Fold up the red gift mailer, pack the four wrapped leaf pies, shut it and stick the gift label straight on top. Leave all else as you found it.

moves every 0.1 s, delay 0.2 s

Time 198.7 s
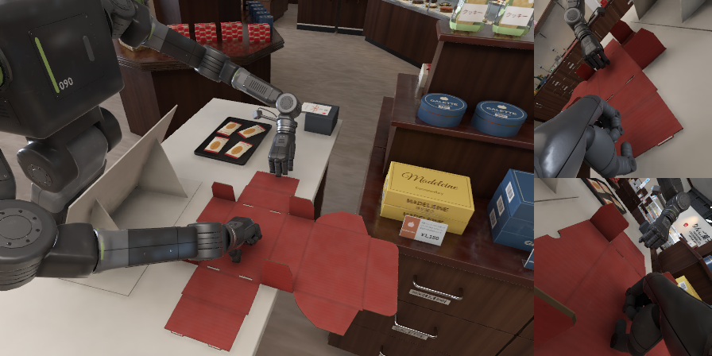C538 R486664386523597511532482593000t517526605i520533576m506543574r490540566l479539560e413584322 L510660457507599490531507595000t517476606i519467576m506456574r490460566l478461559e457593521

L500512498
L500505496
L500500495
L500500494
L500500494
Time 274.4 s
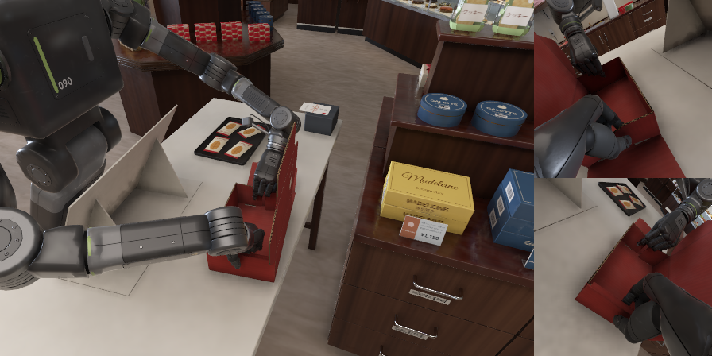C538 R484652367500600495522505597000t516537623i517554620m507546561r490543556l478542551e411587322 L494653425475597495520510598000t514460624i516447626m506455563r489459563l480461554e464595505

R499516498513500498500
R499517497513500499500
R499518498509500500500
R500520498
R500521499
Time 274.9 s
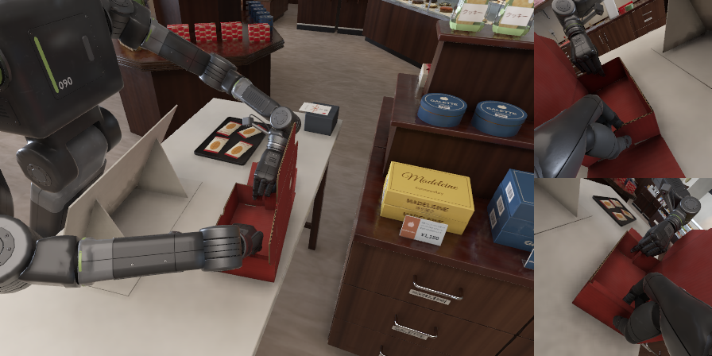C538 R484651367504599510521490597000t516535623i517553620m506547562r490543556l478542551e408590322 L494653425475597495520510598000t513460624i516447626m506455563r489459563l480461554e463595506

R500522499502501502500
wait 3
R499522498t504535483i503484492
R499523498t503530487i502488495l500500499
Rt502527489i501491496
R499524498t502525490i501493497
Rt502523491i501495498
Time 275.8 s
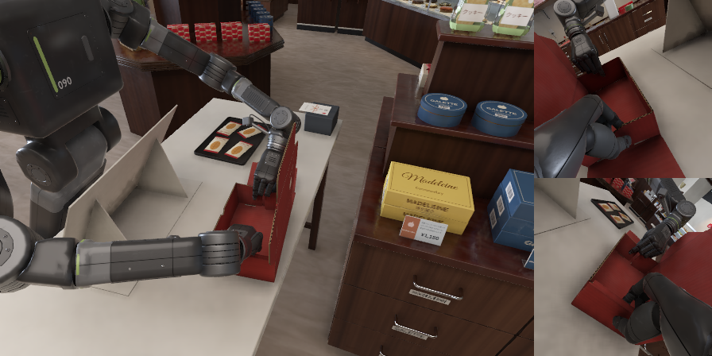C538 R484651367505599512521488597001t516534623i517553621m506547562r490543556l478542551e408591322 L494653425475597495520510598000t513460624i516447626m506455563r489459563l480461554e464595505

R499525498t502522492i501496499
Rt502521493i501497499
Rt501521493i500498499
Rt501521493
Rt501521493 Lr500500503l500500502
Ri500499500
Rt501521493 Lr500500503l500500502
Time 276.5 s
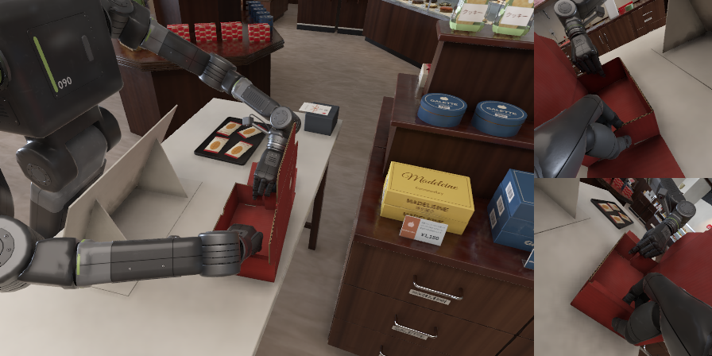C538 R485651368505599512521487597003t516532624i517553621m507547561r490543556l478542550e408591322 L493653425475597495520510598000t513460624i516447626m506455563r489459564l480461554e464595505

Lr500500503l500500502
Lr500500503l500500502
Ll501500502
hold
Rt501521493
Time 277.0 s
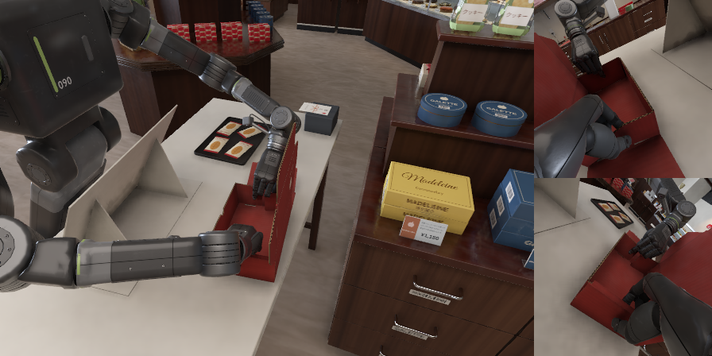C538 R485652368505599512521487597004t516532624i517554622m507546561r490543556l478542550e408591322 L493653425475597495519510598000t514460624i516447626m506455563r490459569l479461558e464595505

hold
Rt502530488i502489495m500498502l501500501
Rt505542478i505477487
Rt505543476i504478486
Ri504481488
hold
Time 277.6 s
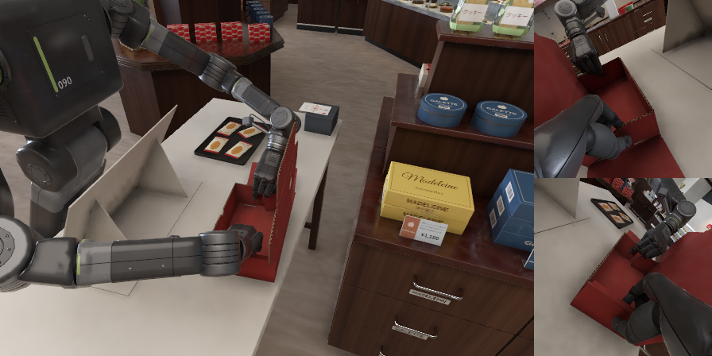C538 R485652368506599512521488597001t516532624i517551620m507547561r490543556l478542551e408591322 L493653425475597495519510598000t514460624i516447626m506455563r490459569l480461559e464595505

hold
hold
Rm500499501
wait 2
R498526497501501504500
R498528498499501504500
R498529498498500504500
R503501498501500500500 L503501498500500500500
hold
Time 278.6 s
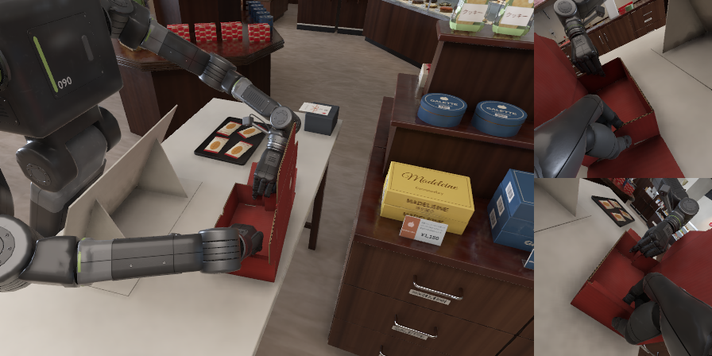C538 R485652368505599508522491597001t516533624i518550620m507547561r490543556l478542551e408590322 L493653425475597495519510598000t514460624i516447626m506455563r490459569l480461559e464595505

R503502500 Lr500501501l501500503
hold
Rt505540478i504478487m500498501 Lr500501501
Lr500501501l500500503
Lr500501501
